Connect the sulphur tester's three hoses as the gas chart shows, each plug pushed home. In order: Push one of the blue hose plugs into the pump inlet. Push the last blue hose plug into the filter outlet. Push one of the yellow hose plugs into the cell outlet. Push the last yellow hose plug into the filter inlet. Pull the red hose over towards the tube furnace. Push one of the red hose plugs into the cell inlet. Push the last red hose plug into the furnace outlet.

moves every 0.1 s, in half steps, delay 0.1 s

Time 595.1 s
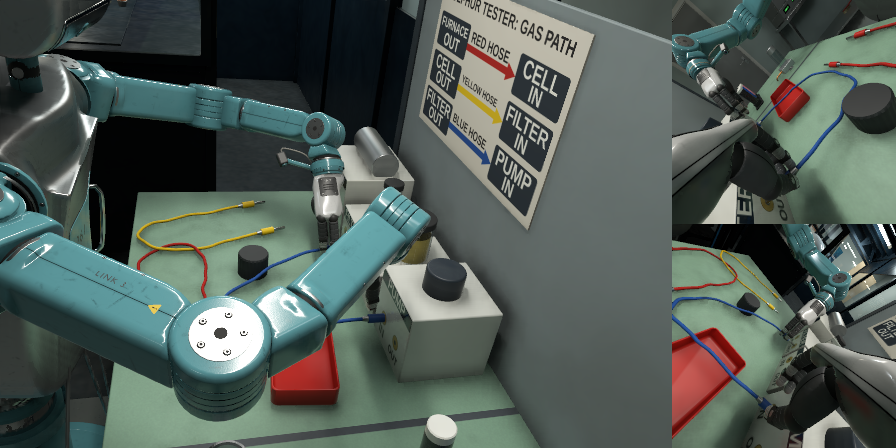C531 R531635432516599502485500599030t515524624i521569625m504569625e487598353 L515649484512599497482505598007t514466625i521444626m504443625e446607543

L515500505
L514500503
L511500503
L508500502
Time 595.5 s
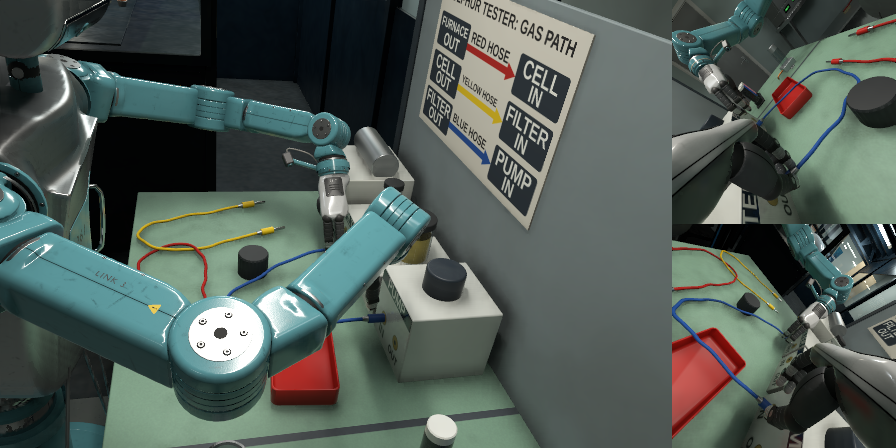C531 R531635432516599502485500599030t515524624i521569625m504569625e487598353 L517649485511599496483506598007t515466625i521444626m504443625e448607541

L507500503
hold
hold
L507500503
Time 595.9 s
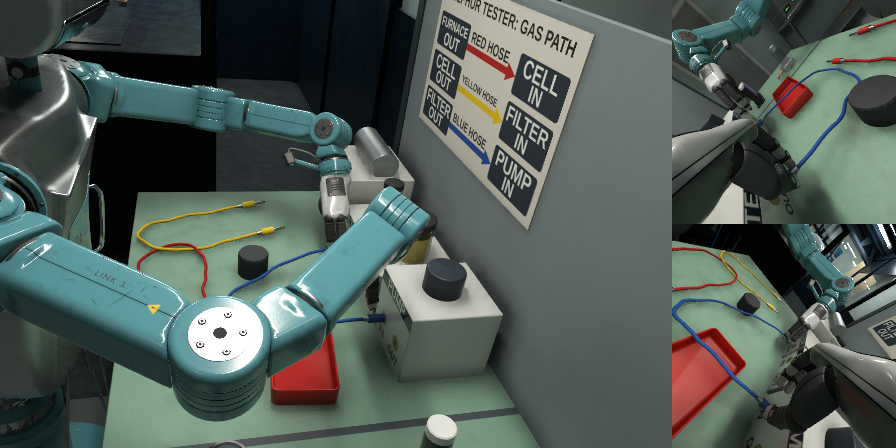C531 R531635432516599502485500599030t515524624i521569625m504569625e487598353 L518649485511599496483506598007t515466625i521444626m504443625e448607541

L509500504t501483494i499513495m500506498
L514502503t501482494
L514502503
L515504505i499513495
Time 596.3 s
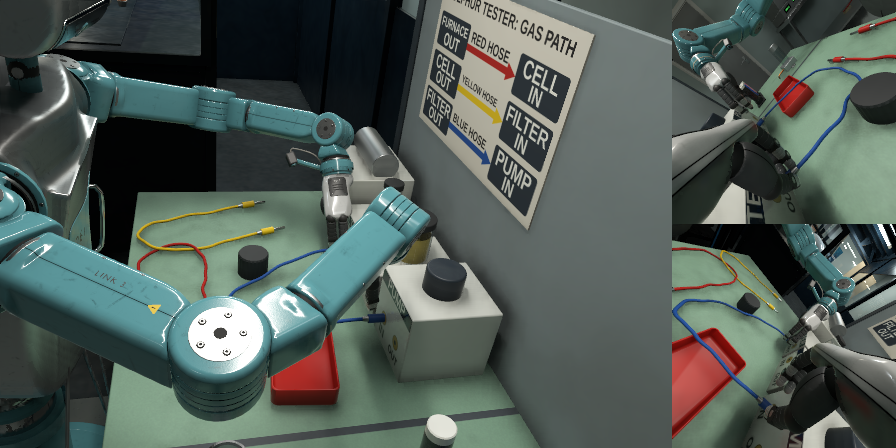C531 R531635432516599502485500599030t515524624i521569625m504569625e487598353 L519649485511599496483506598007t516466625i521444626m504443625e449607540

L518504506
hold
hold
hold
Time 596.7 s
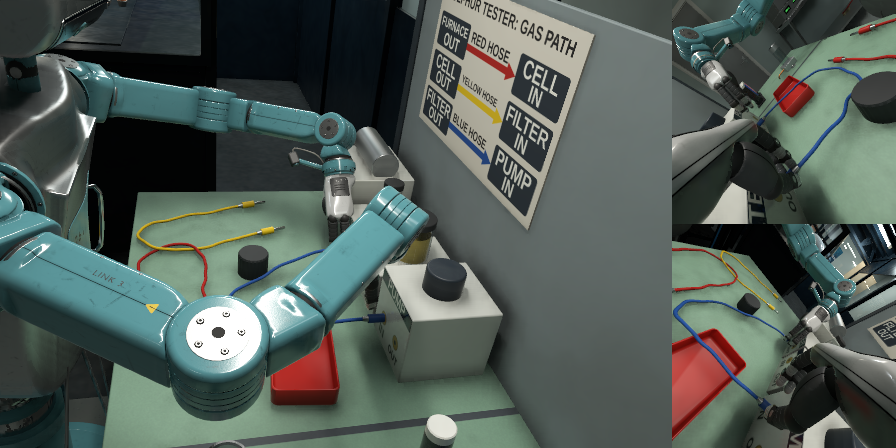C531 R531635432516599502485500599030t515524624i521569625m504569625e487598353 L520649485511599496483506598007t517466625i522444626m504443625e449607539

L516504507
L516504507501496497500
L519504507
L520504509
L522502510
L522502510501496497500
